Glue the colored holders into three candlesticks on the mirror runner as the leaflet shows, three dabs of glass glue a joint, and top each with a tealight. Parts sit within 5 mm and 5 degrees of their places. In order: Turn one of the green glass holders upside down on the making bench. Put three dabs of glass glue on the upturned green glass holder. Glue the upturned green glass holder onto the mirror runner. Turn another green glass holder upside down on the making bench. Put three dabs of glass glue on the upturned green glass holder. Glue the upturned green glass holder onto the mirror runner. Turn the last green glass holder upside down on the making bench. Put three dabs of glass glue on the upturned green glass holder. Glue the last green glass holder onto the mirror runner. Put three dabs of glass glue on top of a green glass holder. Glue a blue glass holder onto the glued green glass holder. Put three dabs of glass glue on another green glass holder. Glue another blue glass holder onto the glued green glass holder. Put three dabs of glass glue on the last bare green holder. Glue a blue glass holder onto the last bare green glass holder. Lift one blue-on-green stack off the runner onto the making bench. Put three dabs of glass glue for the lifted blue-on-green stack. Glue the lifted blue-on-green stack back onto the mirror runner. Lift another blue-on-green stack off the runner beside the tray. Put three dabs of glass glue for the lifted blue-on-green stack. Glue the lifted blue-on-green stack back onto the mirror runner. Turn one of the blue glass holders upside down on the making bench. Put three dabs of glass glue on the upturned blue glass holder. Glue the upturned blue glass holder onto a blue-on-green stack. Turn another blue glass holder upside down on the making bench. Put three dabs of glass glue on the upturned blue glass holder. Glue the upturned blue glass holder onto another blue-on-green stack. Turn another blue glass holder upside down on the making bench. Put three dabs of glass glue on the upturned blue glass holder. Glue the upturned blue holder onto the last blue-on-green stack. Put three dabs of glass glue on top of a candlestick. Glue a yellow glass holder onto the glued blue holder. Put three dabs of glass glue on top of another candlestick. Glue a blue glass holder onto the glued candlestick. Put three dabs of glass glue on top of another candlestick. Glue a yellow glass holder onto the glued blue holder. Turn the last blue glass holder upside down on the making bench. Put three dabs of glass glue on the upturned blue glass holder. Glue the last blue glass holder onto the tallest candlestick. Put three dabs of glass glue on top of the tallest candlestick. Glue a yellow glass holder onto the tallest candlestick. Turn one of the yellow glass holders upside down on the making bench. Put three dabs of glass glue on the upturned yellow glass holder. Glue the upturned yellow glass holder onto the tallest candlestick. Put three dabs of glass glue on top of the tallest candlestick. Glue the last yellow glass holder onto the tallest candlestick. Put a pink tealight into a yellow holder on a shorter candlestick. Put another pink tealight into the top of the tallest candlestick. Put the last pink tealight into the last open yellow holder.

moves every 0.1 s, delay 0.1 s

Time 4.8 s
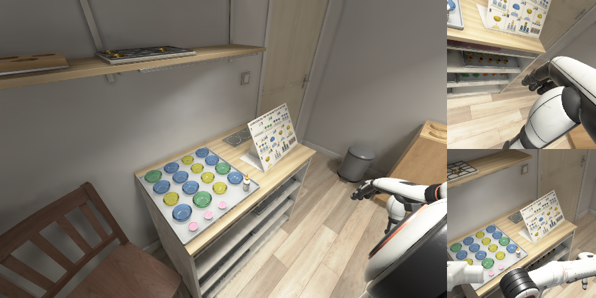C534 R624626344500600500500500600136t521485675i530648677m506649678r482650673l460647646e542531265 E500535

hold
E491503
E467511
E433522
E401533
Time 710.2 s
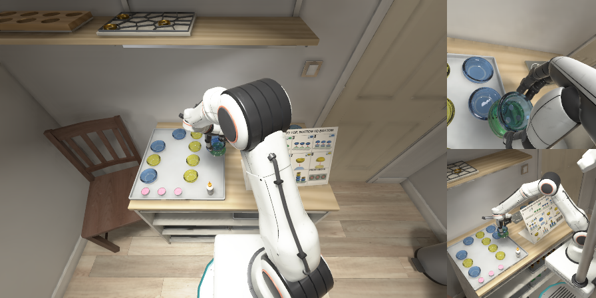C549 R495675415500600499568501573078t521518677i534618678m509617678r485560580l469559572e514546316 E500550

R528495531501498500500
R531496530502498500500
R534497526502498500500
R536498523501498500500
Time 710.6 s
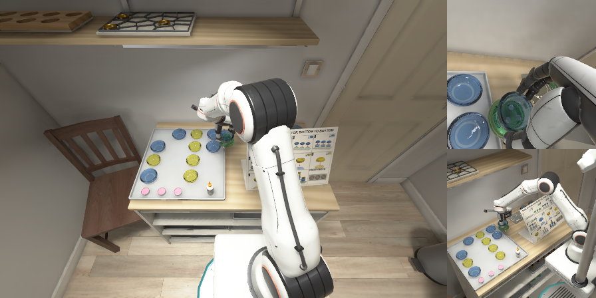C549 R507674429500600499566501575078t521518677i534618678m509617678r485560580l469559572e519550322 E500550

R538498522501498500500
R539498519502498500500
R540499518502498500500
R540500514501498500500
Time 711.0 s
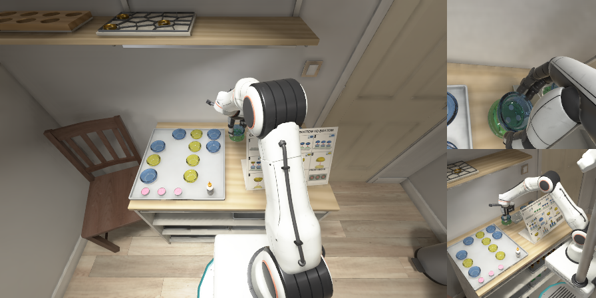C549 R523674439500600499563501578078t521518677i534618678m509617678r485560580l469559572e526552327 E500550

R542501512501498499500
R543501509501498500500
R544502508501498500500
R539503506
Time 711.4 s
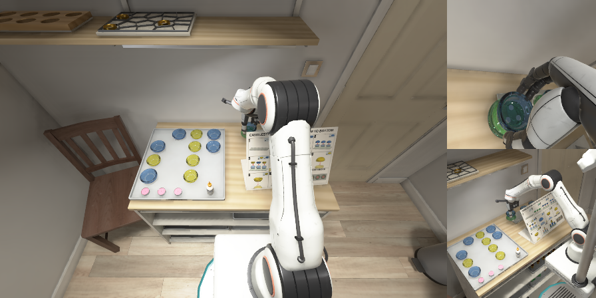C549 R541675445500600499560501580078t521518677i534618678m509617678r485560580l469559572e534554330 E500550

R531506505501499499500
R521508503
R510510501
R504510500501500500500
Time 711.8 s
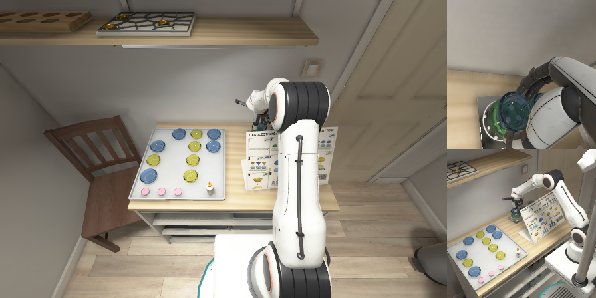C549 R555679448500600499559500581078t521518677i534618678m509617678r485560580l469559572e539556333 E500550

R501508500
R500506499
R499503499
R499501499
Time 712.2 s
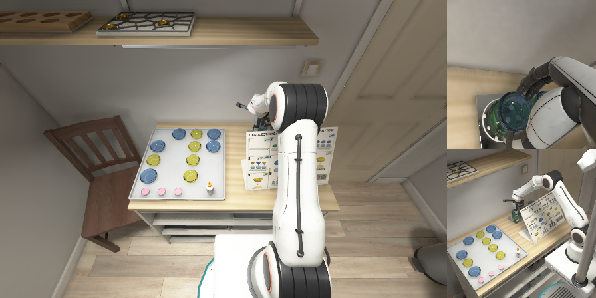C549 R556683448500600500559500581078t521518677i534618678m509617678r485560580l469559572e540558334 E500550

hold
hold
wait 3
R500499500
R500501501
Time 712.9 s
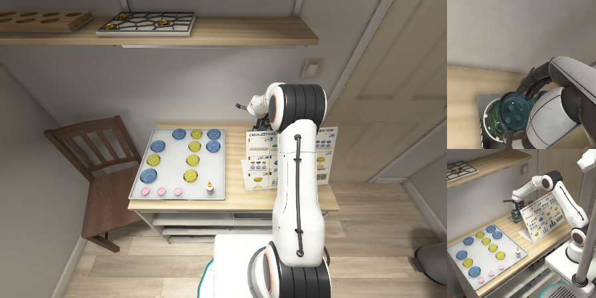C549 R555684448500600500559500581078t521518677i534618678m509617678r485560580l469559572e540558335 E500550

R500502501
R500502500
R500502500
R500501499
